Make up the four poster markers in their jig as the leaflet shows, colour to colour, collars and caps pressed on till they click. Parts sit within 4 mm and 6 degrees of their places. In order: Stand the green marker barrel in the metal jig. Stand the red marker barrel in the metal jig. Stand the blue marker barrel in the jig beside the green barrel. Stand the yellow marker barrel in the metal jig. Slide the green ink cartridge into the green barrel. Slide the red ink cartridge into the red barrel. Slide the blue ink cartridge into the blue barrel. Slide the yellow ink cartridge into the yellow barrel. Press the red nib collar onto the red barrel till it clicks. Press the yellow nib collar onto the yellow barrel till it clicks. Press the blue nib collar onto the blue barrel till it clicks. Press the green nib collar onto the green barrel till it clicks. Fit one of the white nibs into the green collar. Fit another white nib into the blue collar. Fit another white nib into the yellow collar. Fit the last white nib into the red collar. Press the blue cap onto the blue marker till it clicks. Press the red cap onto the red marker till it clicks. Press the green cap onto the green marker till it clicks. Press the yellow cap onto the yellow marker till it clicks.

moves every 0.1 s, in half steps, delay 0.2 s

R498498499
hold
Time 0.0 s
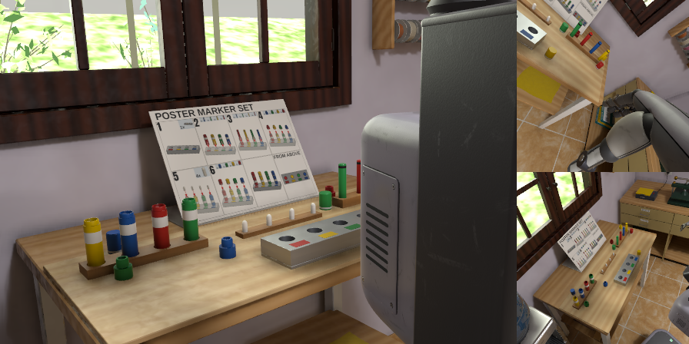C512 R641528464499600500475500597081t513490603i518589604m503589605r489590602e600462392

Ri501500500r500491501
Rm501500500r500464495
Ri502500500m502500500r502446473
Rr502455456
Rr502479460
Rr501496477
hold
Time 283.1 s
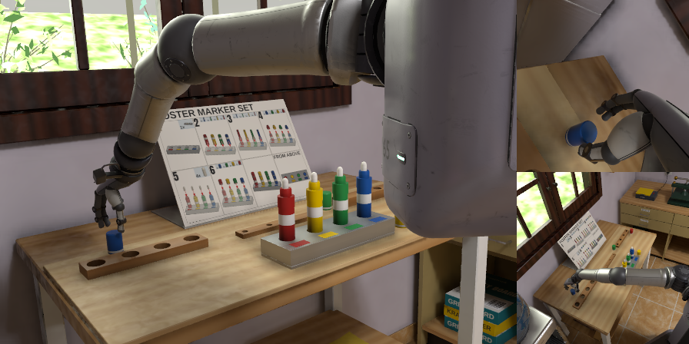C512 R425573485500600500425500566045t512510605i520568605m506569605r491534555e480492417

R505528498
R505530498
R501526498
R501520498
R500510500
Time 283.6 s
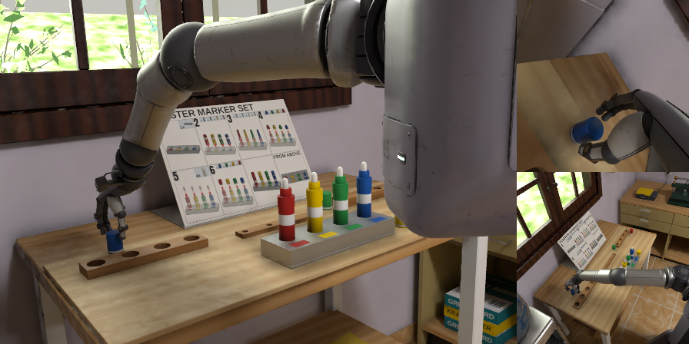C512 R425577484500600500425500566044t512511605i520567605m506568605r491534555e480495418

R503504499
hold
hold
hold
Rt500504500i500496500m500496500
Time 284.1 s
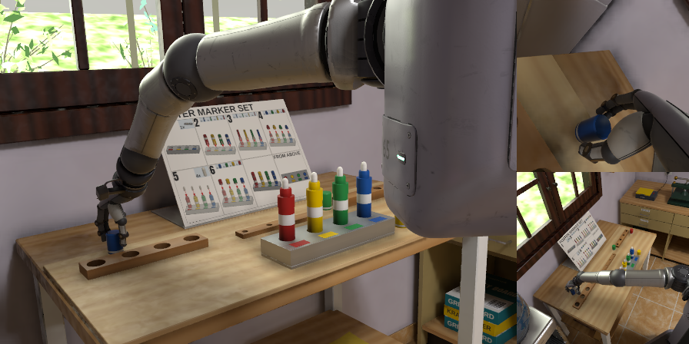C512 R425580485500600500425500566044t512511605i520567605m506568605r491534555e481498419

Rt500505500i500495500m500495500
Ri500495500m500495500
Rt500505500i500495500m500495500
Rt500504500i500495500m500495500
Rt500504500i500495500m500495500
Rt500504500i500495500m500495500
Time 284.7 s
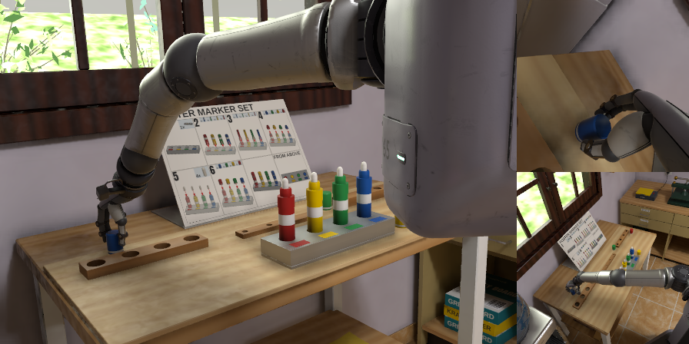C512 R425580485500600500425500566033t512516605i520562605m505562605r491534555e481498419

Rt500502500i500497500m500495500
Rt500500499i500501500m500494500
Rt501511497i499495498m500496498r500500499
Rt502523493i499490497m499492496r500500498
Rt502524493
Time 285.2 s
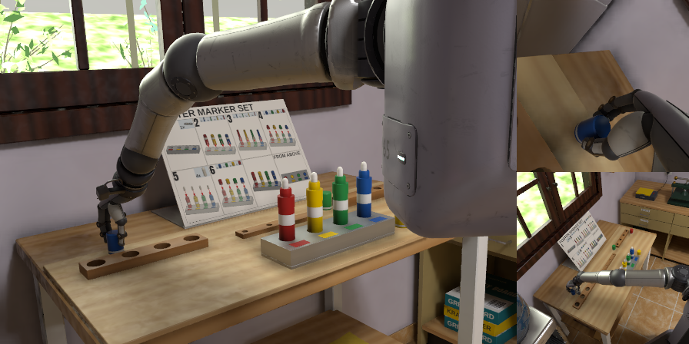C512 R425580485500600500425500566026t512518605i520558606m506556606r491534555e481498419

Rt502521495r500500498
Rt502520494i498490497m500491496r500500498
Ri498489497r500500498
R501492498t502521493r500500498
R501482498i498488497m500490496r500500498
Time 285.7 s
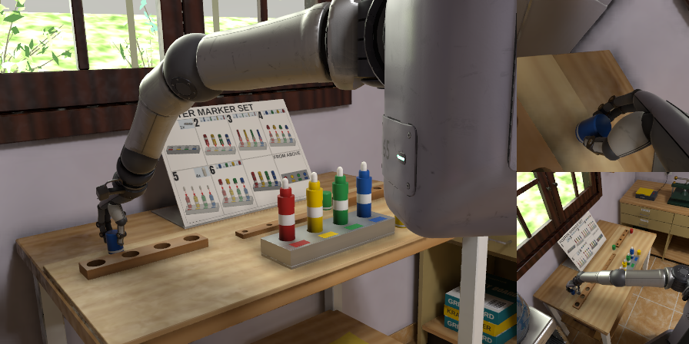C512 R425580485500600500425500566023t512521604i521557605m505556605r492534553e481498419

R501468498t502522493r500500498
R502452496r500500498
R504438497i498487496r500501498
R504424497t503523492m500489496r500501498e492444485
R504414497t503524492
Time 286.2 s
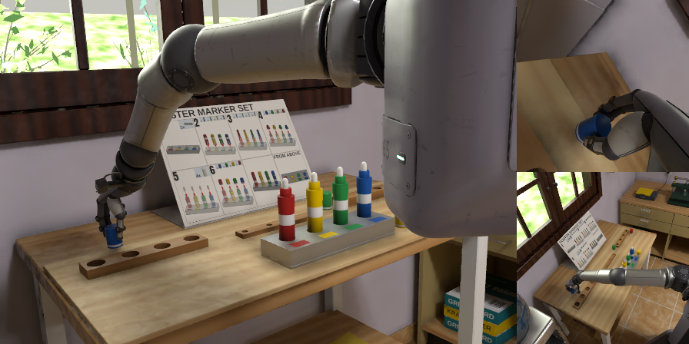C512 R425576485500600500425500566023t512521604i520557605m505556605r492534550e480494418

R504404497m500489495r500501499
R505398498
R511396497t503525491i498486496m500488495r500501499
R523398499t503526491
R541406499t503526490e515428481
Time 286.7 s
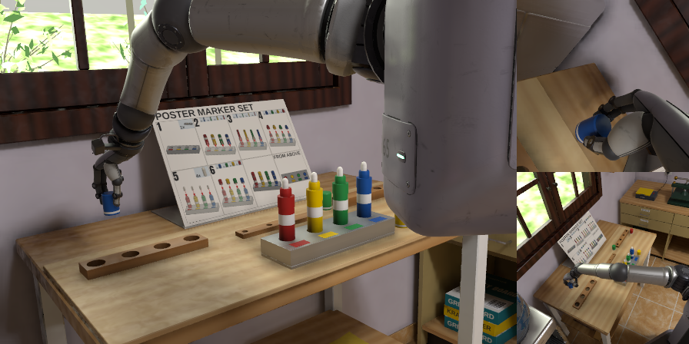C512 R426560485499600500425500566023t512521604i520557605m505556605r491535548e479480415

R560420502500502500500t503527490i498485495
R581438504500504500500
R597460505500506500500
R605482506500506500500e546436511
R608496505500508500500
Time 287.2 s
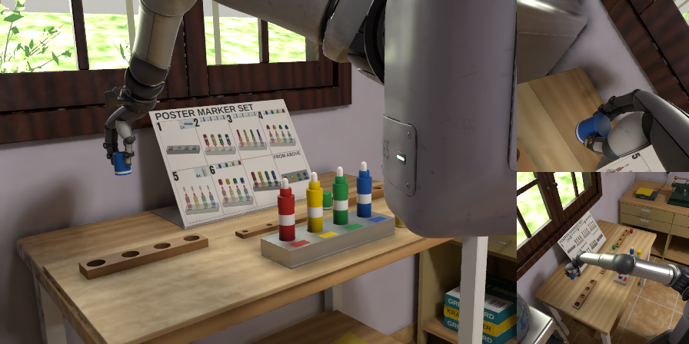C512 R435539485499600500426499567022t512521604i520557605m505556605r491536547e483464411

R606502508
R605500510501508498500
R602498513
R602496513498508499500e551472524
R602496513498508499500e550476521
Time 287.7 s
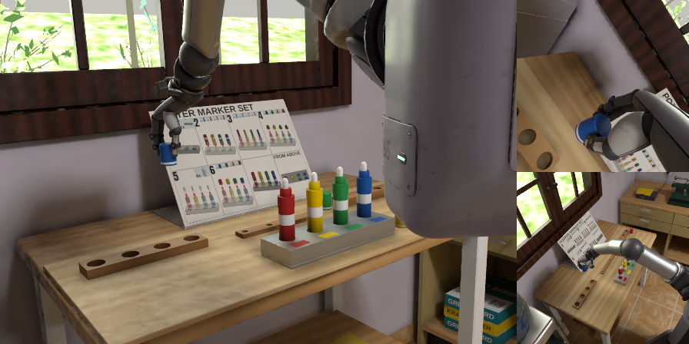C512 R457537488499600500429499571022t512521604i521557605m505556605r491536547e495451415

R604496512e551476520
R609496507500506500500e557476521
R613498505500506500500e546482515
R613498505500508500500e528490510
R612498507501508498500e511500508
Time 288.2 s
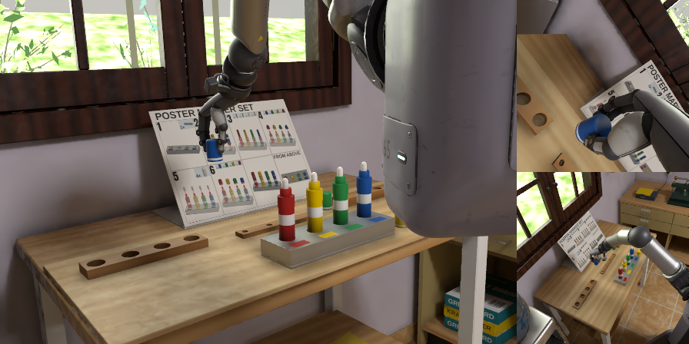C512 R477536491499600500433500574022t512521604i521557605m505556605r491536547e507444420

R608494509501508498500e503506508
R605494510501506498500e509508514
R604496509500506500500e506514519
R604498509500506500500e508518524
R606502508500508500500e515518528
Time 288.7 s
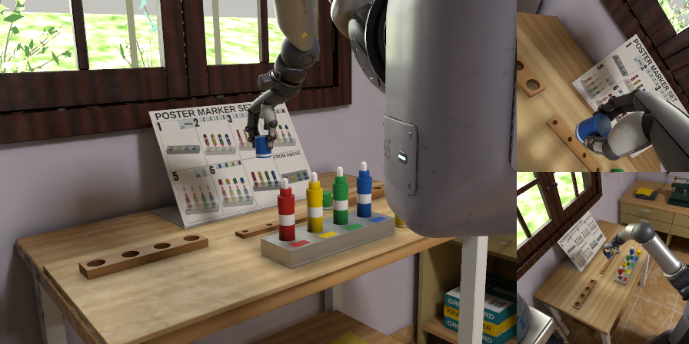C512 R504536494499600500437499578022t512522604i521557605m505556605r491536547e512443422

R606502508500508500500e526516532
R605502507500508500500e520524535
R604502509e516530538
R600500512501506498500e521532538
R593498512
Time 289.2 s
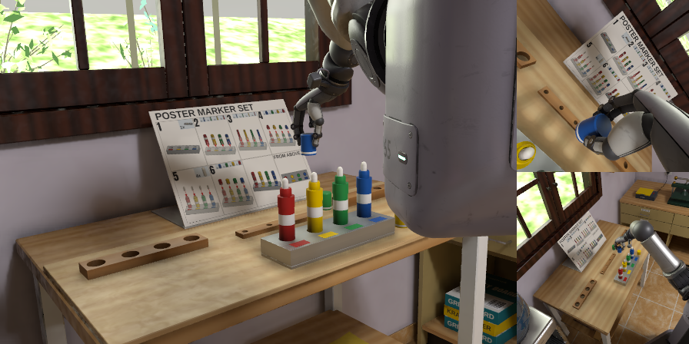C512 R527536496499600500441499581022t512522604i521557605m505556605r491536547e515447428

R584500512e523534534
R572500508e516540533
R562502507e516536531
R546508504
R531518501
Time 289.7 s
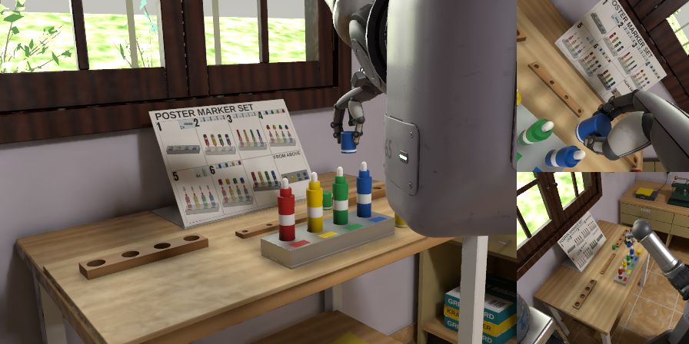C512 R545537499499600500443499582022t512522604i521557605m505556605r491536547e520454436

R516522499
R507522499t504526490i497485495
R501516498
hold
hold
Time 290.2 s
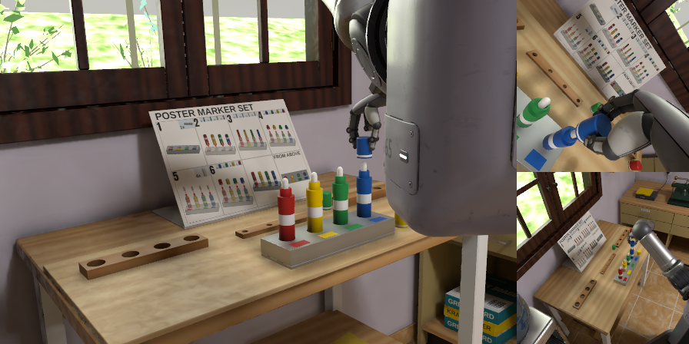C512 R553540500499600500443499582022t512522604i521557605m505556605r491536547e523458440

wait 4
R496498498
hold
hold
hold
R499500497
R501504498
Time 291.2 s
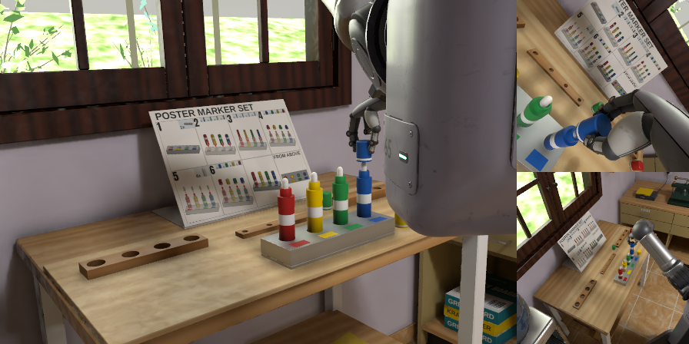C512 R553541500499600500443499582022t513522604i520557605m505556605r491536547e523458440

R501508498503500499500
R501508498504500500500
R499510497
R497510496
R496512495
R497512496
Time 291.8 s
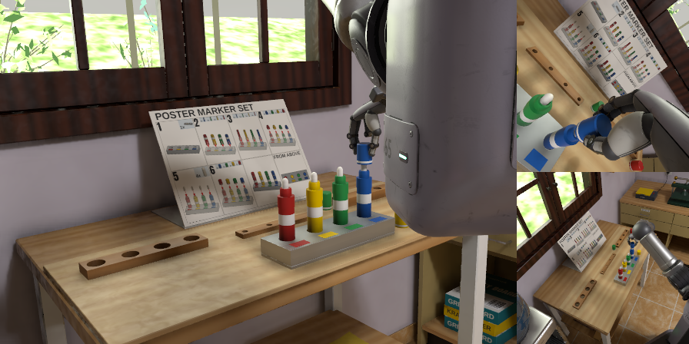C512 R554543501499600502443498582022t513522604i520557605m505556605r491536547e524459441

R496514498e495516506
R498512499e491520509
R498512499e489520508
R499508497
R502506496
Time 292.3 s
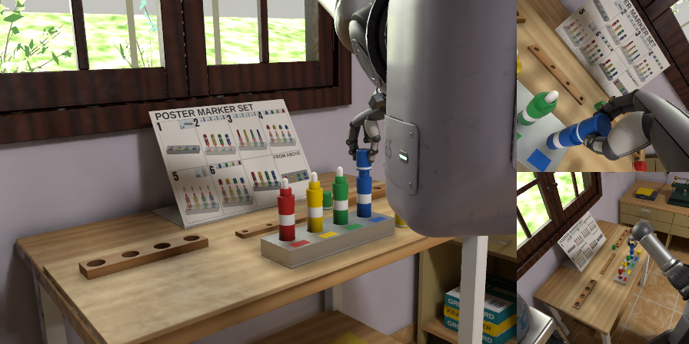C512 R553546500499600502443498582022t513522604i520557605m505556605r491536547e523461442

R501504498
R499504497
R498504499
R498504499
R498504499
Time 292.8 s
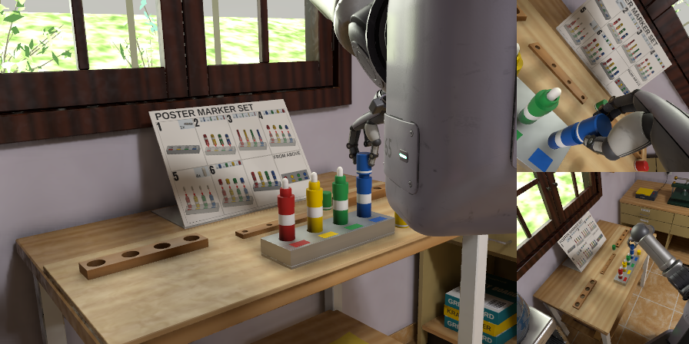C512 R553548500499600502443498582022t513522604i520557605m505556605r491536547e523463443

R499504497
R499504497
R498504499
R498504499
R499504497
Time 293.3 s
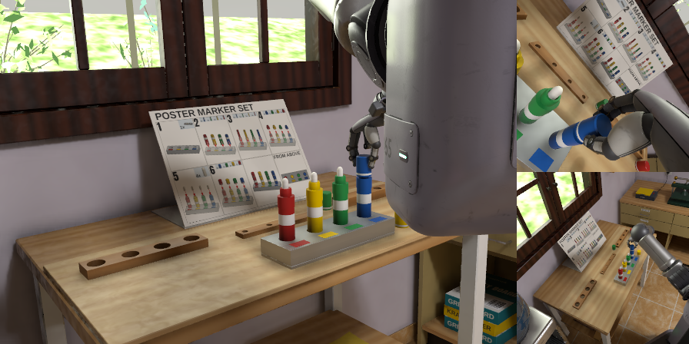C512 R553549500499600502443498582022t513522604i520557605m505556605r491536547e523463443

R499504497t502525491
R499504497
R499506497
R501508498
R499508497
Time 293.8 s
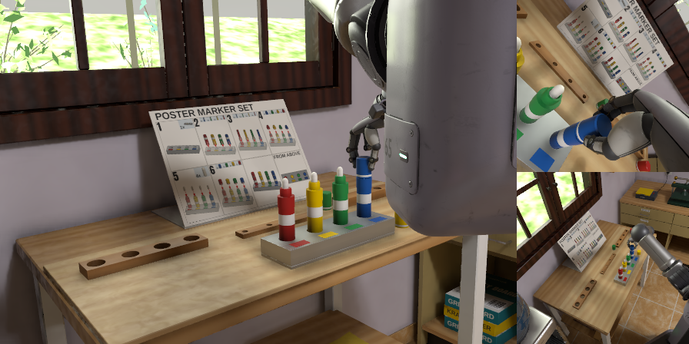C512 R553550500499600503443498582022t513522604i520557605m505556605r491536547e523464443

R499510497
hold
R498500499500500500500
hold
hold
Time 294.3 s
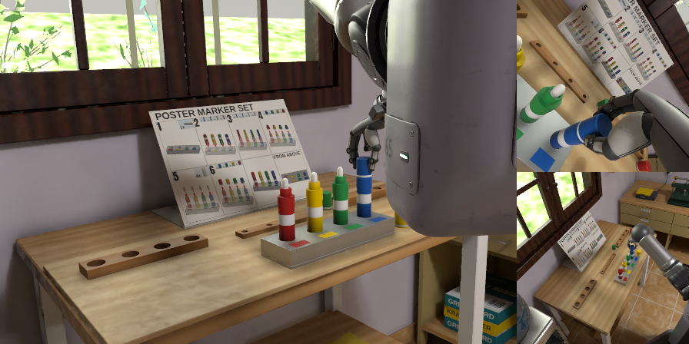C512 R553551500499600503443497582022t512522604i520557605m505556605r491536547e524464443

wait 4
R499498497
R501498498498500499500
R499496497
R499494497
R499492497
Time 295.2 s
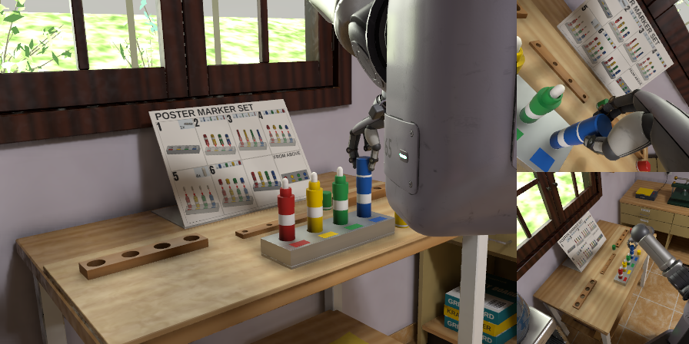C512 R553550500499600502443498582022t512522604i520557605m505556605r491536547e523464443

R498490499
hold
hold
hold
hold
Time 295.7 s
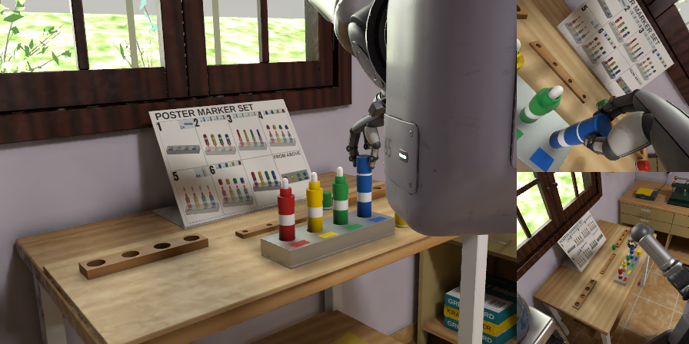C512 R553549500500600502443498582022t512522604i520557605m505556605r491536547e523463443

R499500497
R499502497
hold
R499502497
R499502497
R499502497
hold
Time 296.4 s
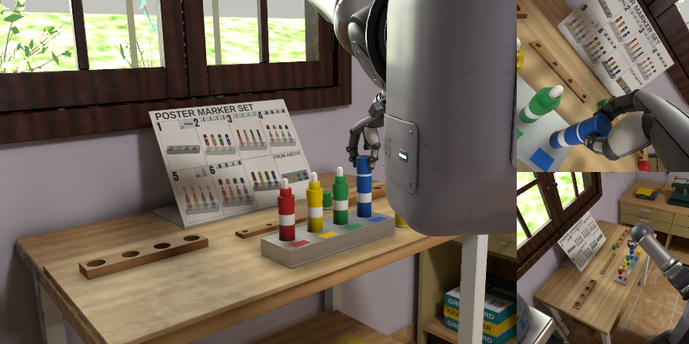C512 R553550501500600502443498582022t512522604i520557605m505556605r491536547e523464443

hold
Rt502522493i498486496m500489496
Rt501509498i499494499m500495499
Rt500499500i500501500m500501500
Rt500498500i500502500m500502500
R499500497t500498500i500503500m500503500
Rt500497500i500504500m500504500
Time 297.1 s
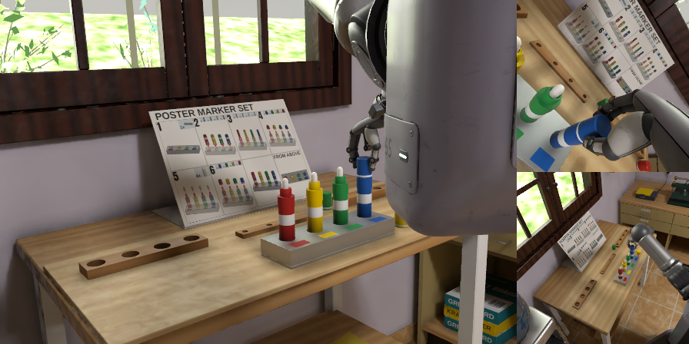C512 R553550500500600502443498582024t512520604i520557605m505556605r491536547e523464443

Rt500490500i500510500m500511500r500499503
Rt501490500m500511500r500498505
Rm500508500r500498506
Rr500499505
Rt500499500r500500504
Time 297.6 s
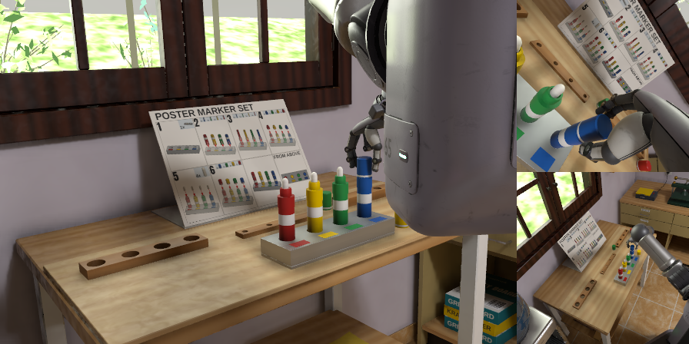C512 R553550500500600502443498582045t512510604i520568605m505568606r492534550e523464443

hold
hold
hold
R498486499t500501500m500499500
R498474499
R496456500
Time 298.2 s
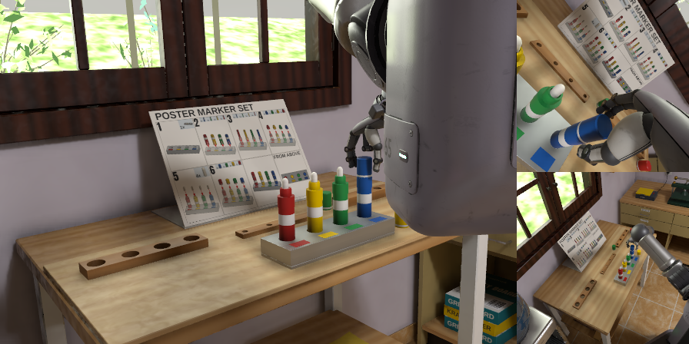C512 R553550500500600502443498582048t513509604i520569605m505570605r492534555e523464443

R487446502t500501500
R467452512500504500500
R445466523499508502500
R432478530497512501500
R432486530497512501500
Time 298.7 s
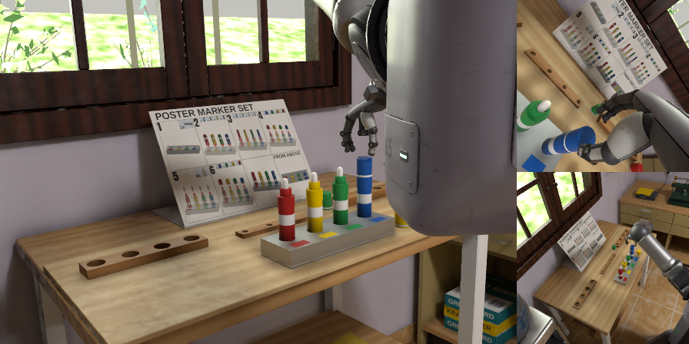C512 R550542502499600502444498583047t513509604i520569605m505569605r492534555e520460440

R441488526498510499500
R451492520500508500500
R463492515500506500500
R473494508500506500500
R485496503
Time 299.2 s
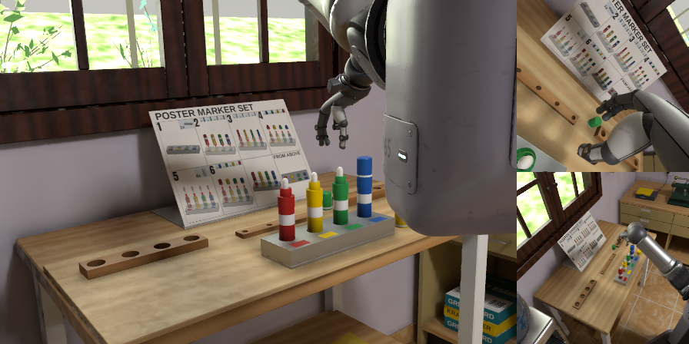C512 R538539507500600500450500587047t513510604i520569605m505569605r492534555e515458437

R493496501
hold
hold
hold
B498498500
B490493500
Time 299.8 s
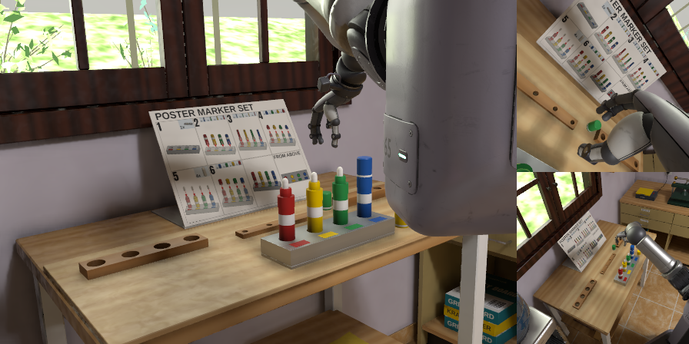C512 R535539509500600500453500588047t513510604i520569605m505569605r492534555e513458436

B480487500
B470480500
B462474501
B455469501
B451466501
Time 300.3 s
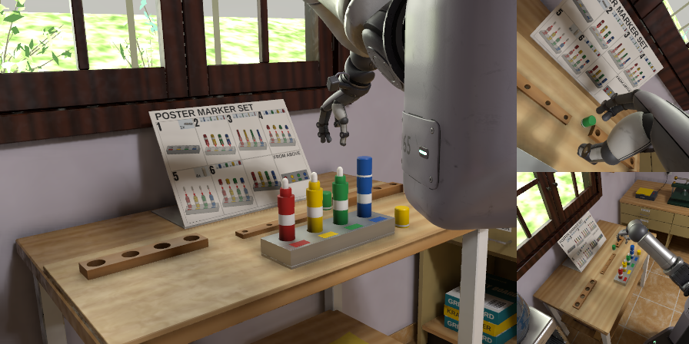C512 R542538514500600500453500588047t513510604i520569605m505569605r492534555e521458442

B448464500
B448464500
B450466501
B454469501
B460473500
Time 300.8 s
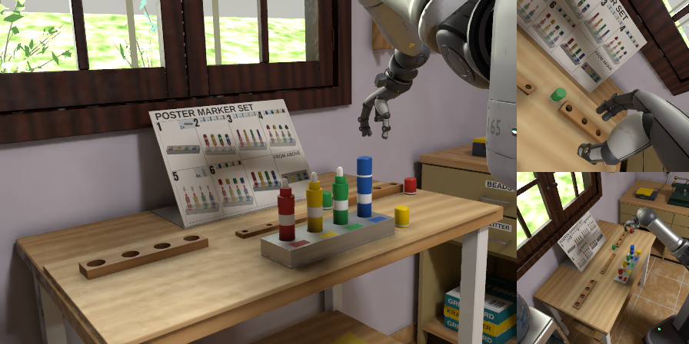C512 R569539534500600500452500588047t513510604i520569605m505569605r492534555e547458461

B468478500
R496498495500500500500 B477484501
R494498495 B488491501
hold
hold
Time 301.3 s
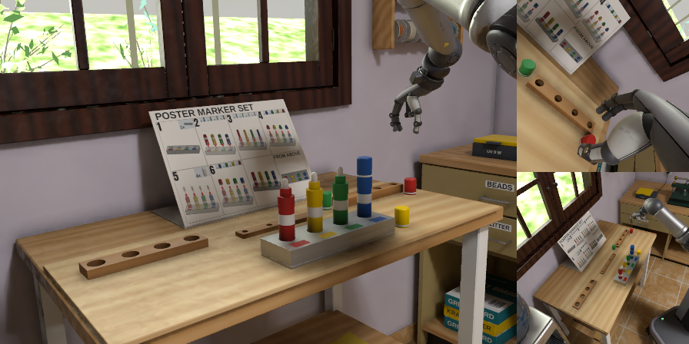C512 R589539548499600500452500588047t513510604i520569605m505569605r492534555e567458474

hold
hold
hold
hold
hold
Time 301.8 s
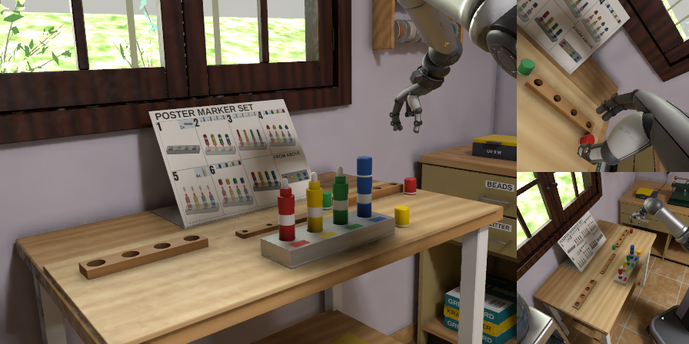C512 R588538548499600500452500588047t513510604i520569605m505569605r492534555e568458475

hold
R503506506500502500500
R509514518500504500500
R514524534500508500500
R518530548500510500500
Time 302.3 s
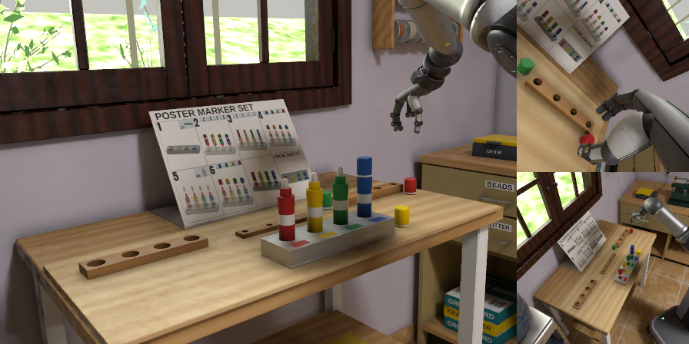C512 R589539548499600500452500588047t513510604i520569605m505569605r492534555e568458475

R523536559500514500500
R527542568502516501500
R530550572502518501500
R528556571503518499500
R522564561503518499500
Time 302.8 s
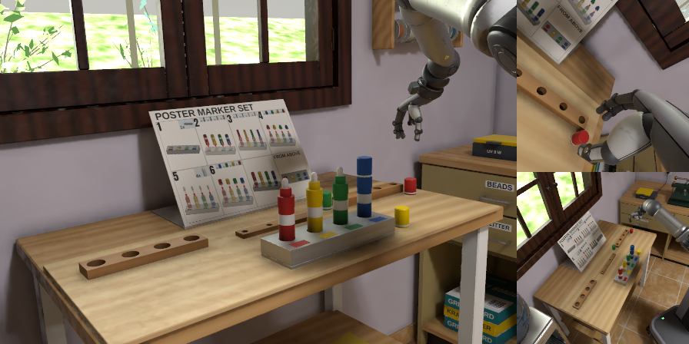C512 R593546559499600499460500591047t513510604i520569605m505569605r492534555e574467482

R517570550503518499500
R511572531502516501500
R508570515500512500500
R503562506500508500500
R502552501
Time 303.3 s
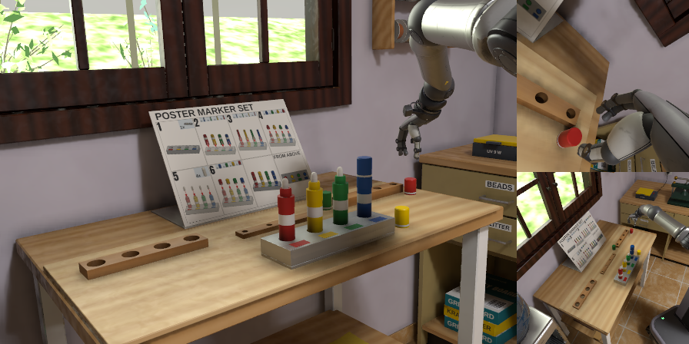C512 R597560572499600500472500596047t513510604i520569605m505569605r492534555e583482489

R502538501
R502526501
hold
R499504497
hold
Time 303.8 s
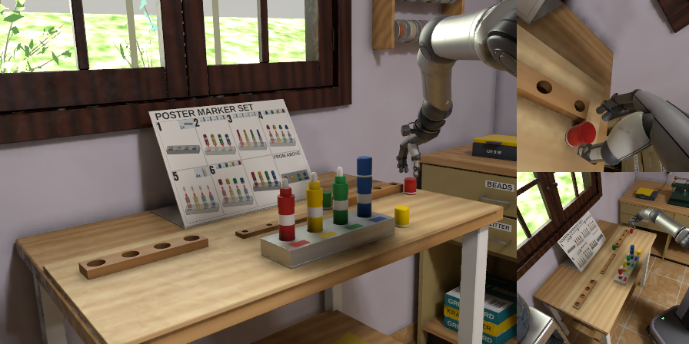C512 R598571573499600500475500597047t513510604i520569605m505569605r492534555e589490490

hold
R499498497
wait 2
R499500497t500503500i499498500m500498500
R500504496t500510499i499495500m500495499r500500499
R502508496t500504500i500498500m500498500r500499500
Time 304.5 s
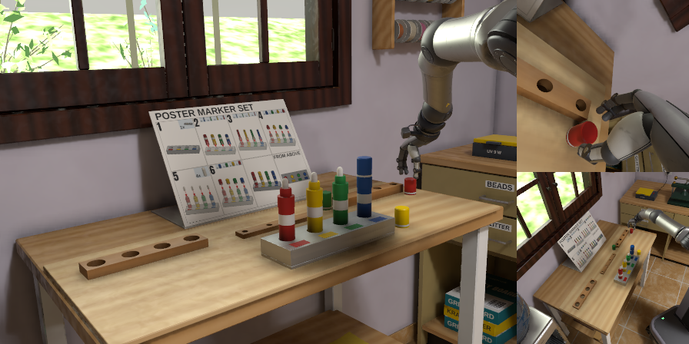C512 R598572574499600500475500597047t513510604i520569605m505569605r492534555e590491490

R502512496t500499500r500500501
R502512496r500500501
R499514497t500497500
R499512497
R499512497
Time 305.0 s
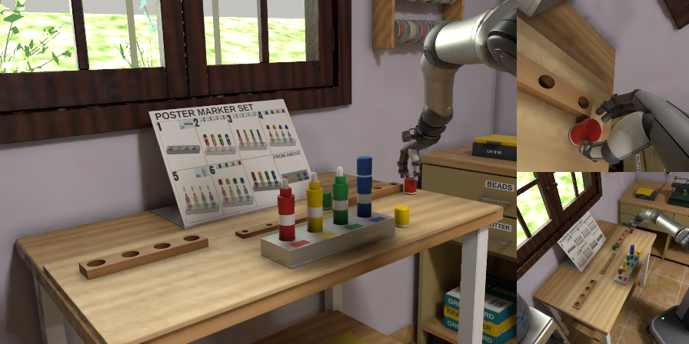C512 R599575574499600500475500597041t513513604i520567605m505566605r492534556e591492490

R499512497
R499512497
R499512497
R500510496
R500504496503500499500
